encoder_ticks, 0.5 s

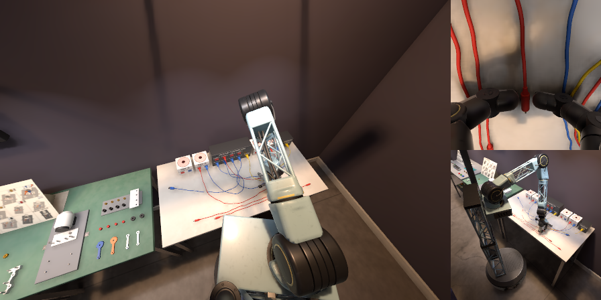R joints -19 72 -22 123 -33 -21 19, 525 -75 904, 11 -15 -98, 90 44 3, 16, tips 0 -20 157, 30 126 156, 0 18 160, -30 116 164. Torso joints 849. Base. Head 6 53. Camera 14 211 1992, 60 6 -80, 10 -100 0
1833,2870,1793,3444,1667,1807,2262,16,0,-20,157,30,126,156,0,18,160,-30,116,164,849,0,0,2048,2112,2648

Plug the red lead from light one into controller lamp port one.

1834,2876,1794,3438,1668,1809,2262,9,0,-16,158,30,125,156,0,14,161,-30,124,157,849,0,0,2048,2112,2648
